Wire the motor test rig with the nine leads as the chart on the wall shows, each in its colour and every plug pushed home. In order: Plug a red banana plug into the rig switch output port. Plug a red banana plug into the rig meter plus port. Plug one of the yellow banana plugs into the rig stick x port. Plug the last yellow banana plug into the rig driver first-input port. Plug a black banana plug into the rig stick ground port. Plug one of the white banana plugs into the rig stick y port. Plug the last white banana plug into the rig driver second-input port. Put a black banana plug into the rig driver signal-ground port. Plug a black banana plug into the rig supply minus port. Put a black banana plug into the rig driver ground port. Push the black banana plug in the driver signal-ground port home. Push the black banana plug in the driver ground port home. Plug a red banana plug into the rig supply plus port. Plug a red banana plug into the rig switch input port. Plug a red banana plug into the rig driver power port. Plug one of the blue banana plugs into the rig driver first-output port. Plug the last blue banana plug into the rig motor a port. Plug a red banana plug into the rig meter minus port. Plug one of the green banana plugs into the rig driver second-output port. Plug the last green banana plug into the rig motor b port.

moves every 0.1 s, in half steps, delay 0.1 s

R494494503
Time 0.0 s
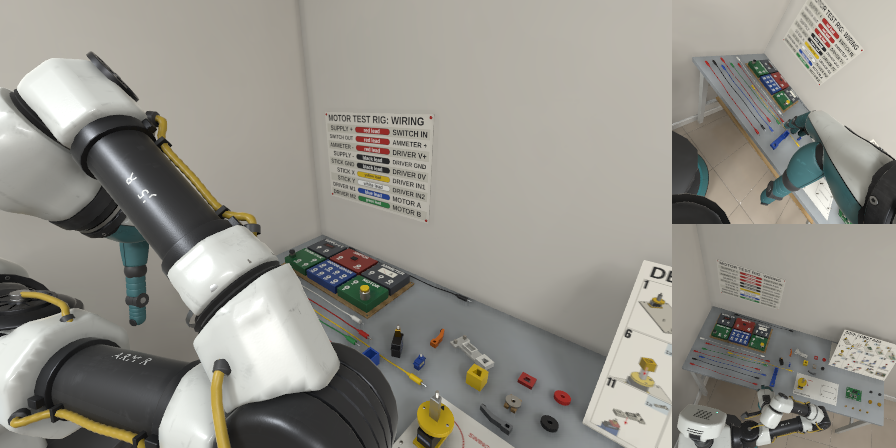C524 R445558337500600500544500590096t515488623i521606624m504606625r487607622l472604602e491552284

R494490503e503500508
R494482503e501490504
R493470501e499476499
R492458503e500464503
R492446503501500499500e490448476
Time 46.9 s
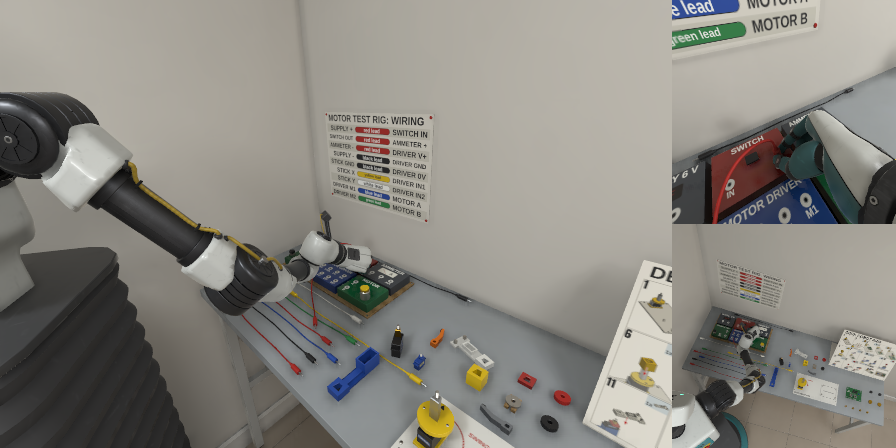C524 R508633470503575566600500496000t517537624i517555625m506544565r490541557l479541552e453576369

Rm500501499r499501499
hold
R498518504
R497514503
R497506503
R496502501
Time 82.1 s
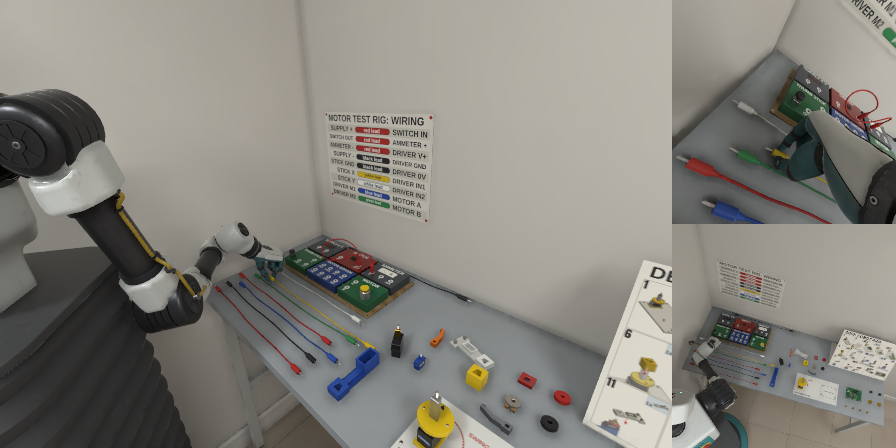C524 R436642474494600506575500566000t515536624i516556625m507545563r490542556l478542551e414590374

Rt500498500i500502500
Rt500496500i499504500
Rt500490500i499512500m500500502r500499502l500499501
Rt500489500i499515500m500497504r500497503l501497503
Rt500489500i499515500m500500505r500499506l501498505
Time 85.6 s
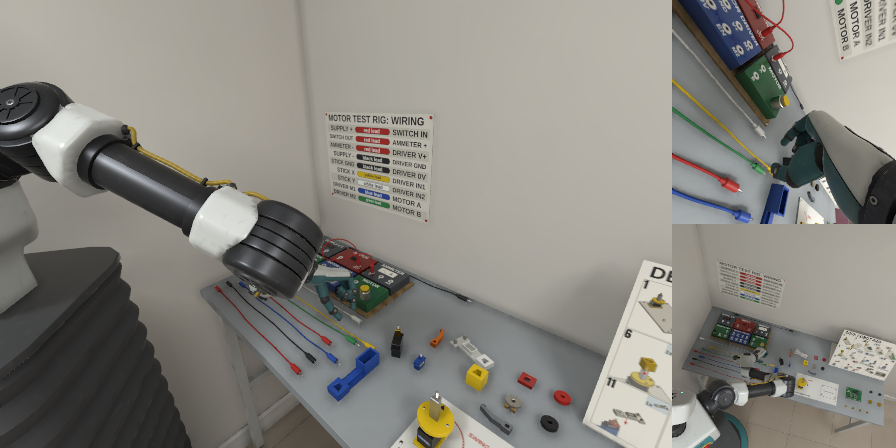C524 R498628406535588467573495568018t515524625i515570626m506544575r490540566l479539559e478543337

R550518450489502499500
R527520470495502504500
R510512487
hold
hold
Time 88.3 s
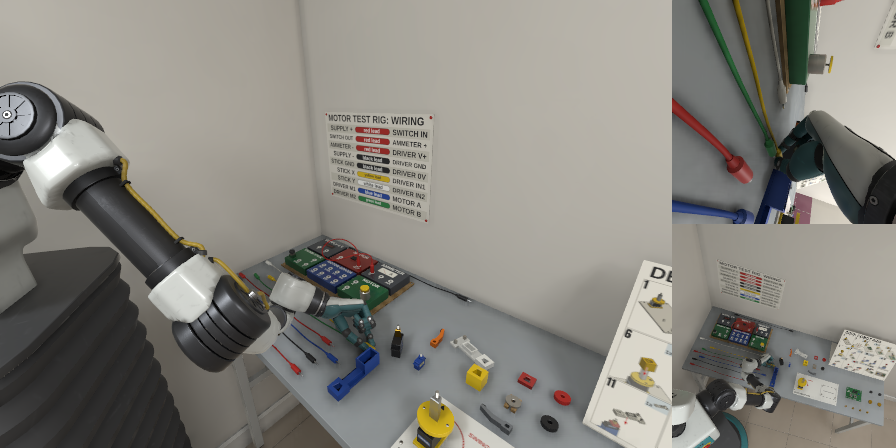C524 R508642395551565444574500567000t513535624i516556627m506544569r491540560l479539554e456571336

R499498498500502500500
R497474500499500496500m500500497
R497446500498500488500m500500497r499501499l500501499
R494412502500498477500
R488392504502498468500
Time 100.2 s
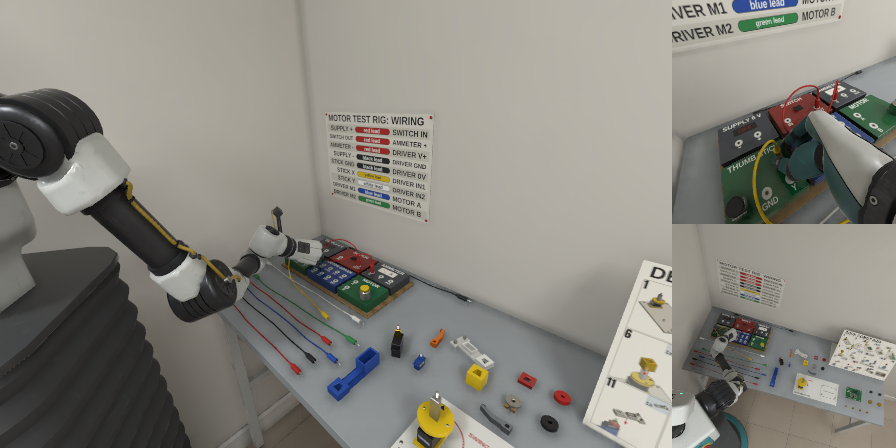C524 R472633484503575566600499496000t517536624i516555625m507544566r491541559l479540553e431586376

Rr499501498
hold
Rm500501498r499501499l500501499
hold
R497512500
R497504500
R497500500
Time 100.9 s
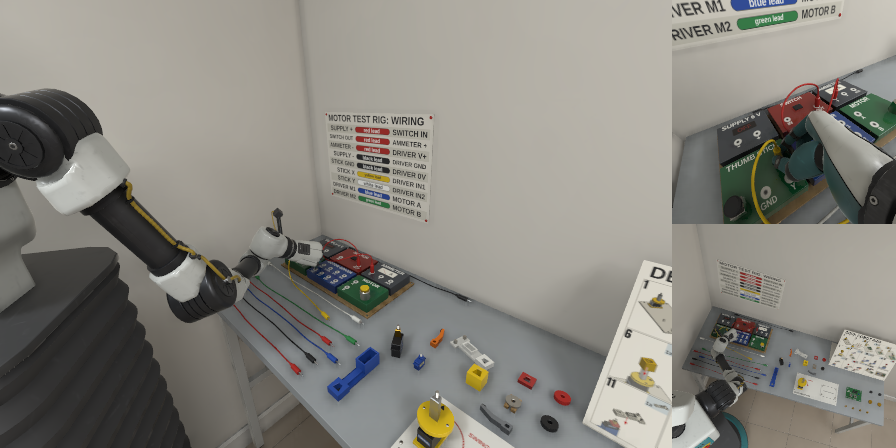C524 R472633484503575567600500496000t517536624i516555625m507545563r490542556l478542551e431586376

hold
R497504500
R497510500
R497514500
R497518500
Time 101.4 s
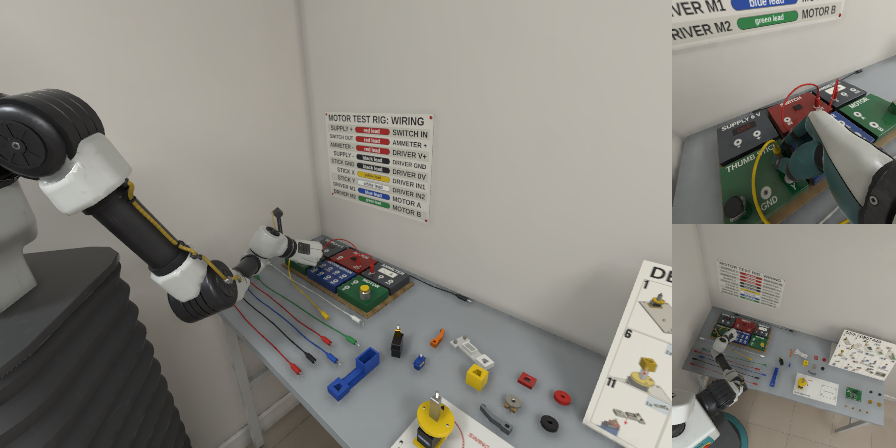C524 R472633484503575566600500496000t517535624i516555625m507545563r490542556l478542551e431586376

R498520501
hold
hold
R498510501
R497502500
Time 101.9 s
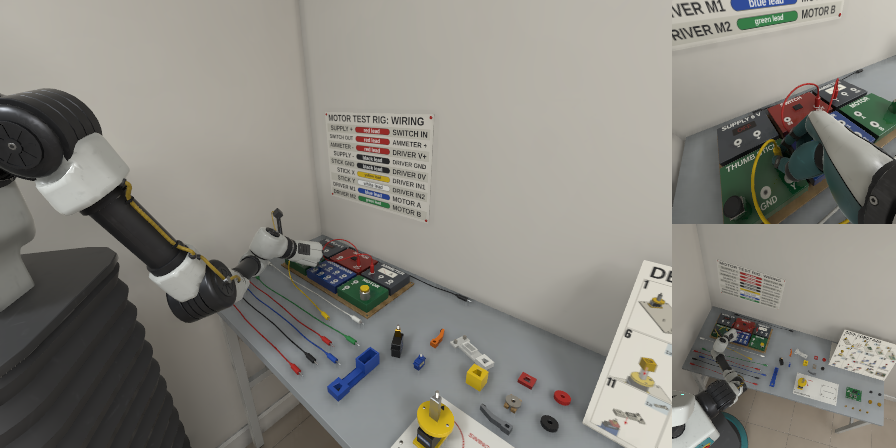C524 R472633484503574567600499496000t517535624i516555625m507545563r490542556l478542551e431586376

R497500500
R497502500
R497506500
R497512500
R497516500
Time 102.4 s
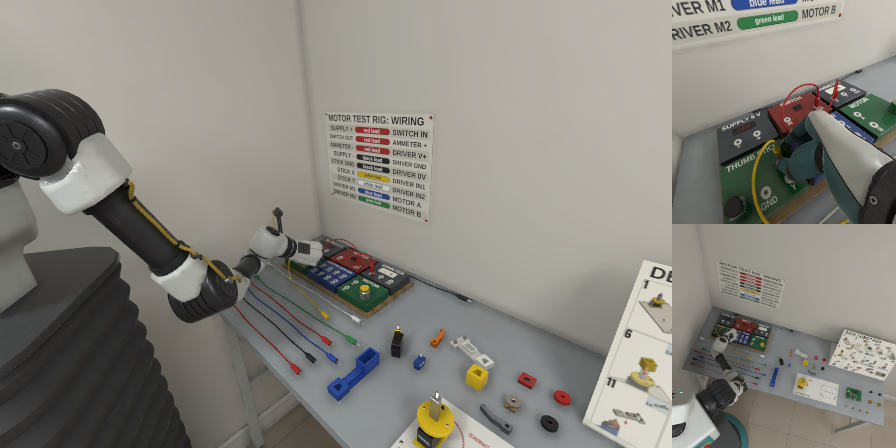C524 R472633484503575566600500496000t517535624i516555625m507545563r490542556l478542551e431586376

R497520500
R498522501
hold
hold
R498506501t501524490i504477489
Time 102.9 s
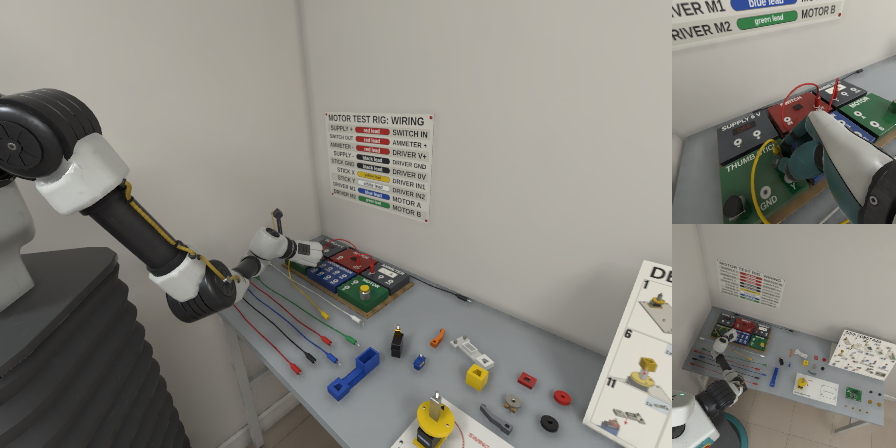C524 R472633484503574567600499496000t518535624i517555625m507545563r490542556l478542551e431586376

R498494501t500508497i501492497
R498492501t500499500i500501500
R497490497t500497500i499503500
R496478485505500496500t501496500i500505500
R491462469507498492500t500488499i499514499m500499505r500500502l501498502
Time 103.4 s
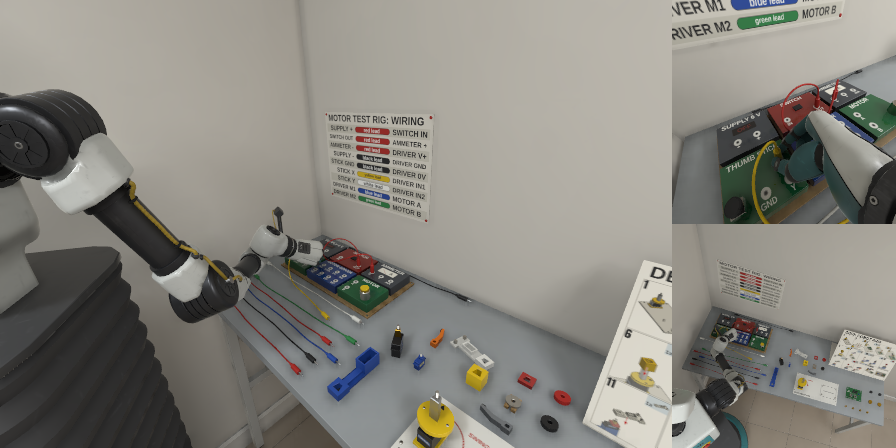C524 R472632484503575566600499496005t517532624i516558625m507545563r490542556l478542551e432586374

R474454449507492492500t498491500m500499504r500498506l501497503
R453456435502484493500t498495500i499508500m500499508r500500505l500498505
R434474430499476498500m500500506r500499503
R419490434496474501500m500500506r500500502l500500503
R414504438495474504500m500500502r500500502
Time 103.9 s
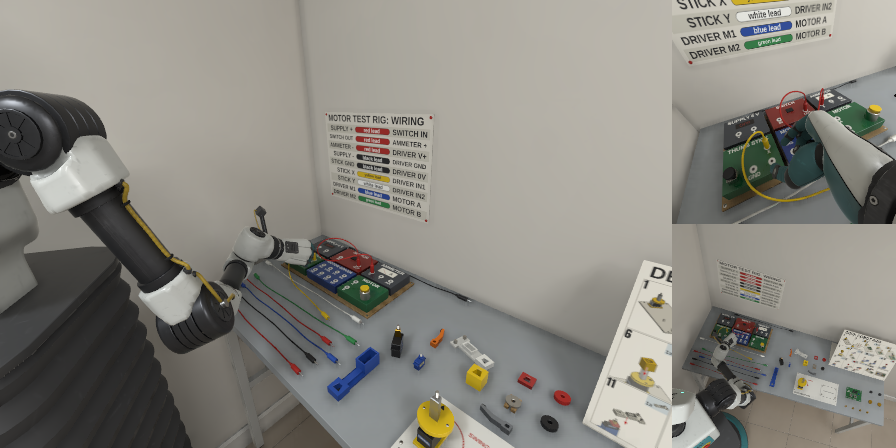C524 R462624471498574568600496508018t516524624i515570625m507543571r490541562l478539556e434587359

R416510447495476507500m499500502r500500502l501500502
R431512456497484505500r500500502
R446508469498492504500r500500502l501500502
R471504483
R488500494r500499501l500500501
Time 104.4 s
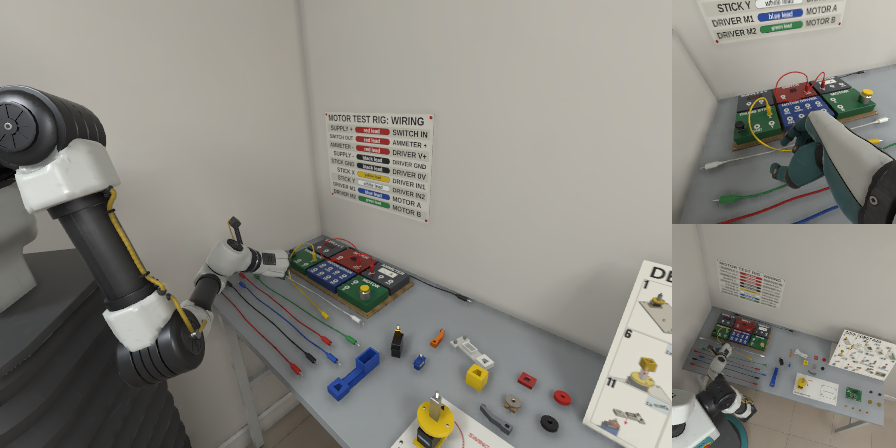C524 R445627459487575564598499521018t515524624i515570625m506543574r490541565l479539559e425588343

hold
hold
hold
hold
hold
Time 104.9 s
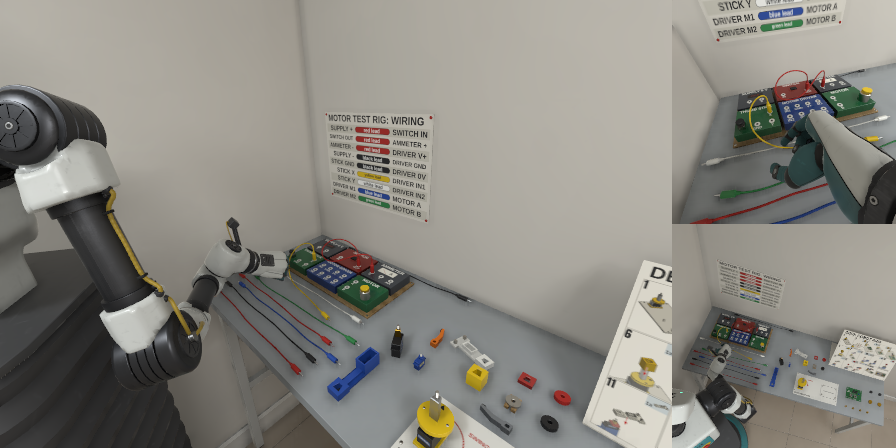C524 R445627459486575565598500521018t515524624i515570625m506543574r490540566l479539560e426588343

R507484489500504500500
R516474479502512499500
R520478471500524500500
R520494471500534503500
R516502475499538506500
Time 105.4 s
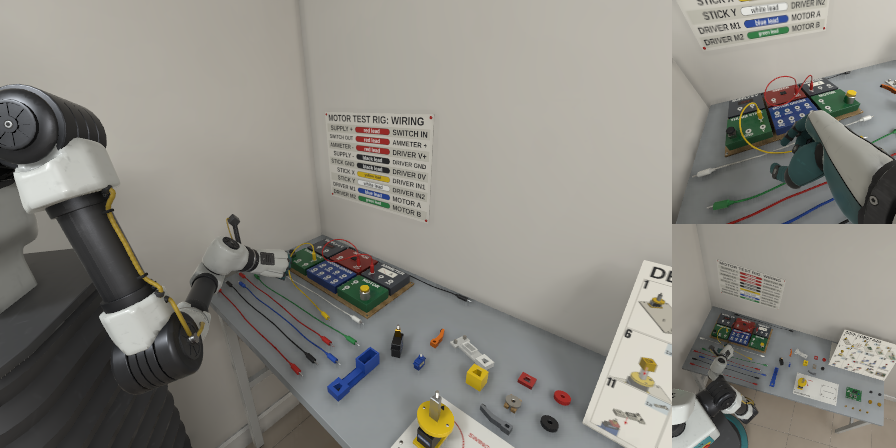C524 R449623454495575566600500507018t515524624i515570625m506543574r490540566l479539560e426588341

R515504477502540506500
R517504476501540504500
R521508472500540503500
R525510470497532497500
R526510469497524493500
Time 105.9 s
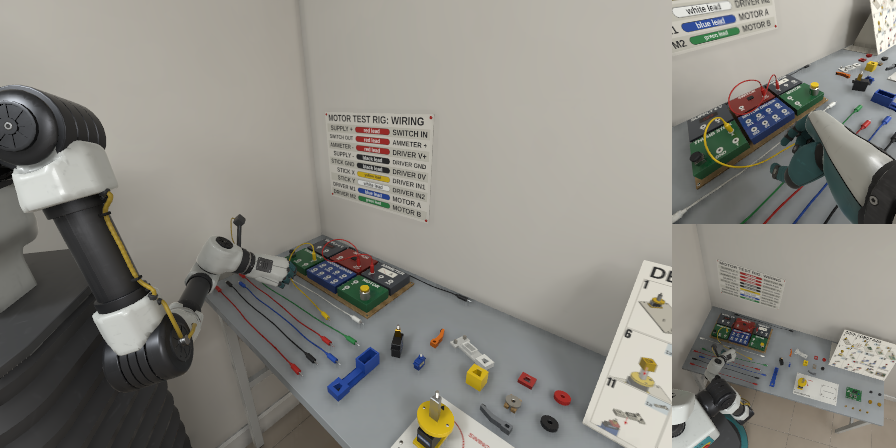C524 R454625448512575566597504478018t515524624i515570625m506543574r490540566l479539560e422589343

R518506478497514493500
hold
hold
hold
hold
hold
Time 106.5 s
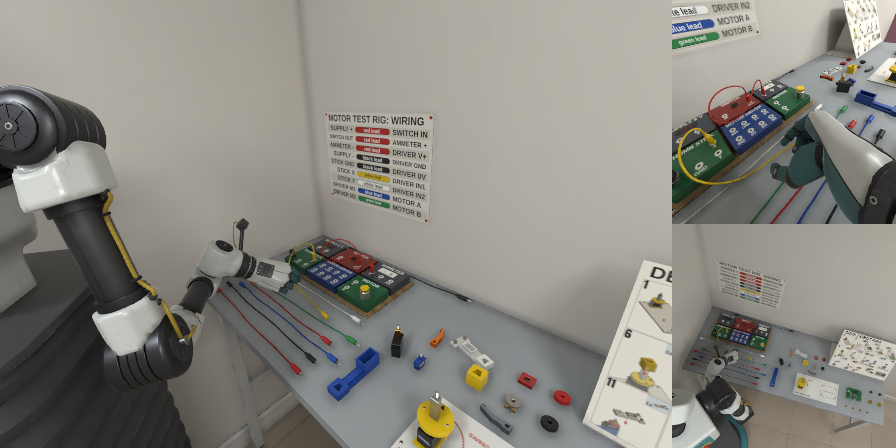C524 R457627445520575563595500470018t515524624i515570625m506543574r490540566l479539560e422589343

hold
R508484491495498497500
R517472483491496492500
R524472478481490489500
R525486480473486489500
R522494485466482489500
R518496491466482489500
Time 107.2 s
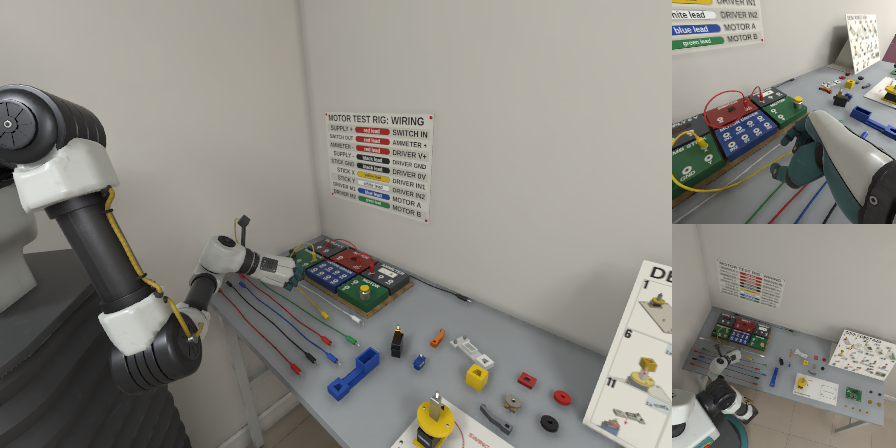C524 R462623441521581555597491476018t515524624i515570625m506543574r490540566l479539560e428587341

R517496492466480489500
R514498492465482492500
R514496492465482492500
R514498492465482492500
R514498492465480492500
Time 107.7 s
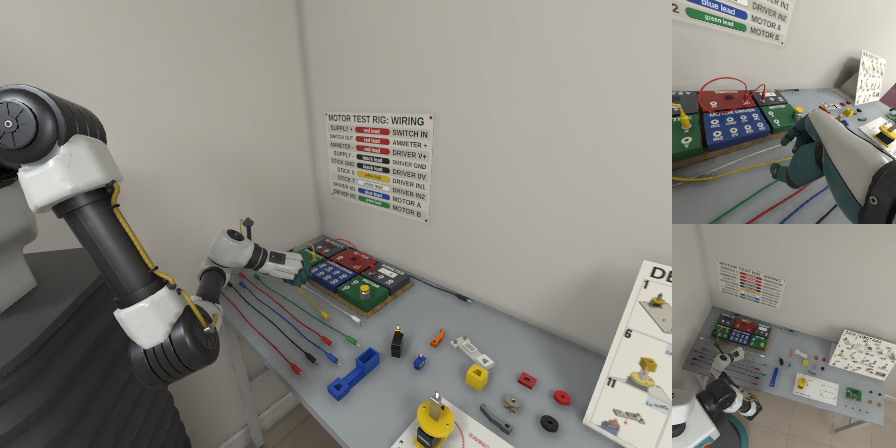C524 R467623437521593531598479498018t515524624i515570625m506543574r490540566l479539560e435585342

R514500492465480492500
R512498493467480494500
R512500493467480494500
R512500493465480495500
R514500492465480495500
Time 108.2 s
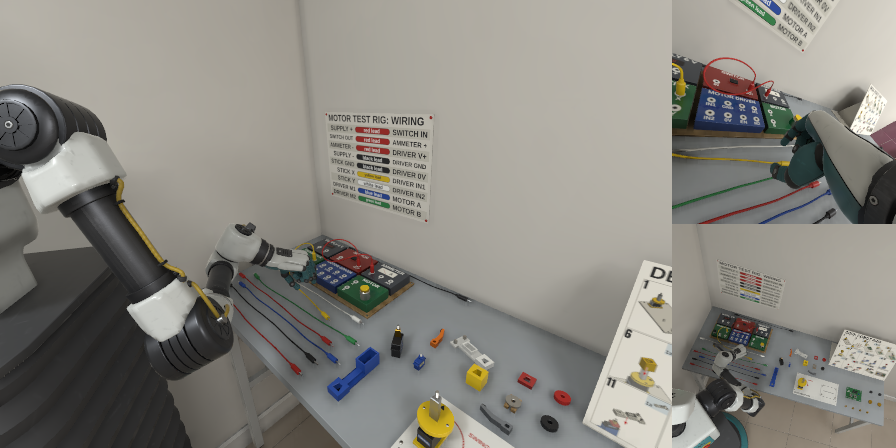C524 R470624434522597510595476519018t515524624i515570625m506543574r490540566l479539560e439584344

R514500492465480495500
R514502492465480495500
R512504493466482496500
R512504493466480496500
R512502493466480496500
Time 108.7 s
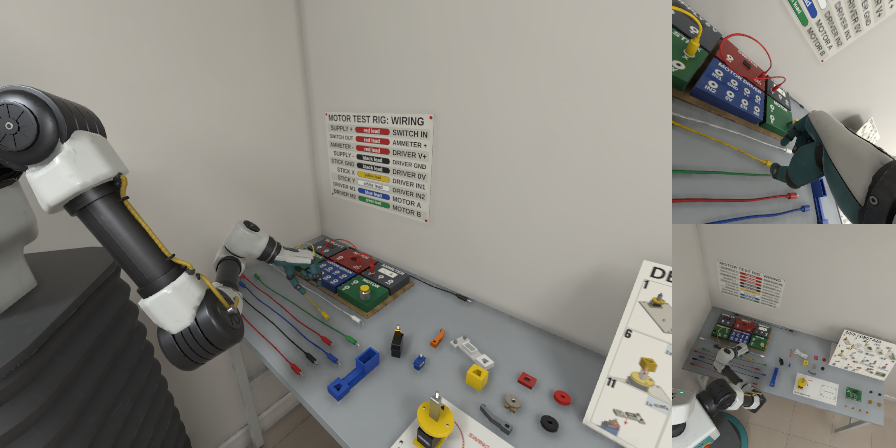C524 R474625431526595485589482541018t515524624i515570625m506543574r490540566l479539560e442583347

R515504490465480498500
R517508486466482499500
R520512484466482499500
R520522484473486499500
R517530486482492499500
